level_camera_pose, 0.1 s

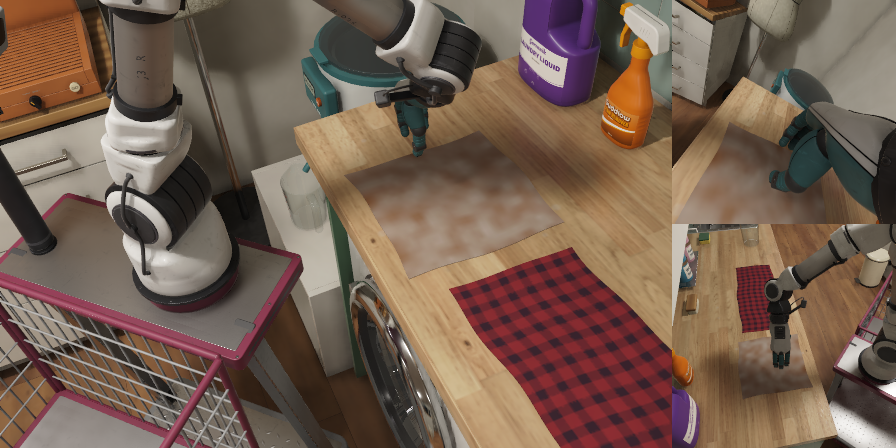R 51 652 813, 0 100 -1, -19 1 98, 40, tips 15 22 124, 21 75 125, 4 79 125, -12 78 122. Camera 1668, -8 71 70, 99 11 0
R513663453500600499481501598040t500500500i500500500m500500500r500500500

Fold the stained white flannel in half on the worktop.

R513666459500600500475500597042t499496501i500501501m500497501r500499500
